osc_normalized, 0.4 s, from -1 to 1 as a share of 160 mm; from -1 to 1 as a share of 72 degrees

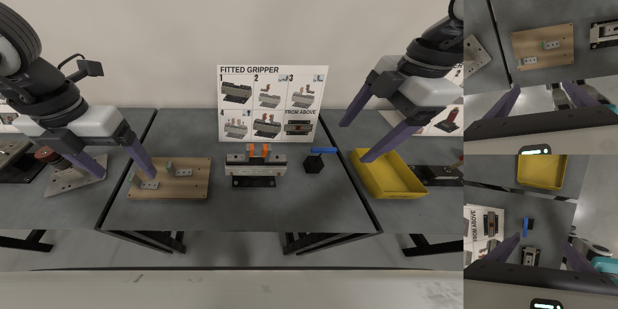R 414 -311 1085, 1 0 -100, -100 1 -1, 109. L 334 247 1058, 0 0 -100, -1 -100 0, 112. Base. Head 0 52. Camera 145 0 1366, 62 0 -79, 0 -100 0

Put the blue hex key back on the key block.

[-0.203, 0.004, 0.088, 0.002, 0.000, 0.000, -1.00, 0.000, 0.000, 0.000, 0.000, 0.000, 0.000, -1.00, 0.000, 0.000, 0.000, 0.000, 0.000]
